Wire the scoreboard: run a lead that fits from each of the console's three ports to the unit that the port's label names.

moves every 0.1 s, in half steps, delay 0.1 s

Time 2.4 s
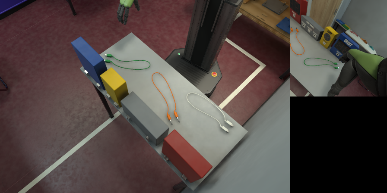C565 R474699466499600500438499422096t515488623i521606624m504606625r487607622e464587513

hold
Rm500498500
Ri498500500m500481499r500489501
Ri496500500m500456485r500458494
Ri495500500m502446462r502437467
Rm502460457r503451448
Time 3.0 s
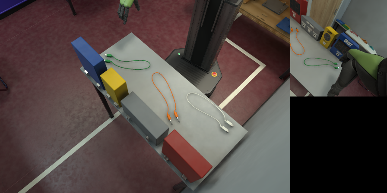C565 R474699466499600500438499422085t515488623i518605624m504571617r487575620e464587513

Ri498500500m502484470r502480458
Rr501497480
Rm500499494r500499493
Rm500500496r500500495
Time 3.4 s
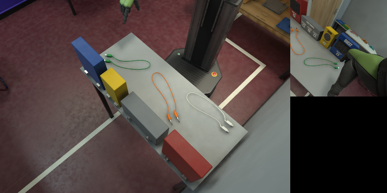C565 R474699466499600500438499422072t515488623i515605624m506544578r490540570e464587513

Rm500500497 B500500506
B500500521
R501500498 B500500540
R501500496 B500500553
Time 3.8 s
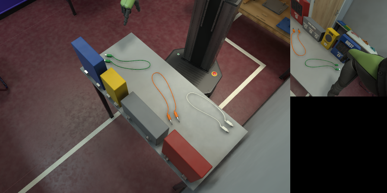C565 R475699462499600499441499419072t515488623i515606624m506544575r490540566e464587511

B500500557
B500500551
B500500537
B500500517
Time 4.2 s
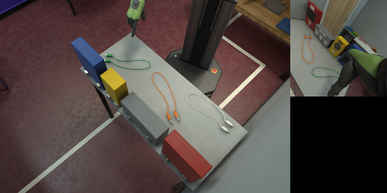C565 R483699444499600500454499411072t515488623i515606624m506544575r490540566e465587491

hold
hold
R499500502
hold
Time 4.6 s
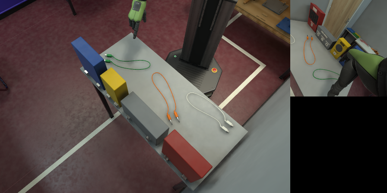C565 R484699443499600500455499410072t515488623i515606624m506544575r490540566e466587487

hold
R488500508497498500500t500503501i500497501
R475502518495498503500t500511502i500489502
R462504526490498505500t500511501i500489501
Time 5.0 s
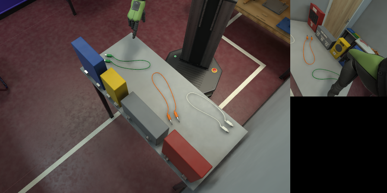C565 R483699444499600498456498410069t515489624i515603624m506544575r490540566e464588491

R455508528489496507500t500512500i500487500
R455510525487494510500t500509500i500489500
R459512520486496514500t500511500i500488500
R461514515486498514500t500513500i500488500
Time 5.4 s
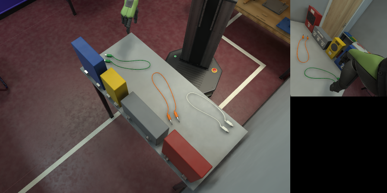C565 R472701449492599488459486410043t515506625i515584626m506544575r490540566e460609528

R463516510486498517500i500488500
R461520506488498521500t500510500i500488500
R463524503491498523500t500509500i500495500
R462528499493500523500t500509500i500495500
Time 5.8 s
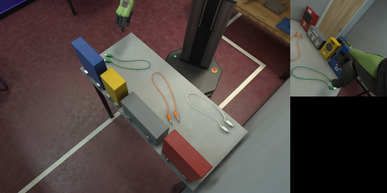C565 R463705451478595479464472411023t515520625i516571626m506544574r490540566e469635549

R463532495496502523500t500506499i500490498m500500499r500500499
R465538489499502526500t500501500i500498500m500500499r500499500
R465542483502500525500t500508498i500493498r500500499
R466546479508500525500t500501500i500503501m500500501r500500501
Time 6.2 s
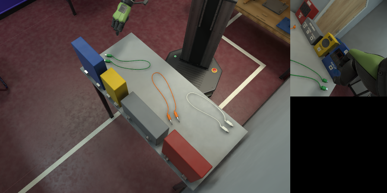C565 R456712449464591478467466412015t515525624i516566625m506544574r490540566e480655553

R467550474512500523500
R469554471516498521500
R470554467520496522500
R473556464524494521500i499501500
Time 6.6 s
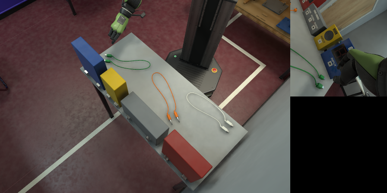C565 R448722444449585486474469409014t515526624i516567626m506544574r490540566e495678546

R476558464529492519500
R479562463533488517500
R481560463534486516500
R487548468529486512500
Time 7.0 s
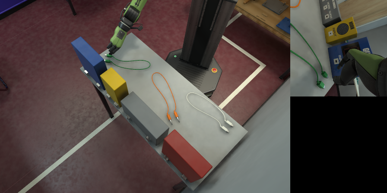C565 R443735437438579500483487402015t515526624i515568626m506544575r490540566e504691529

R492534478522490508500
R496518492512494505500
R498506499
hold
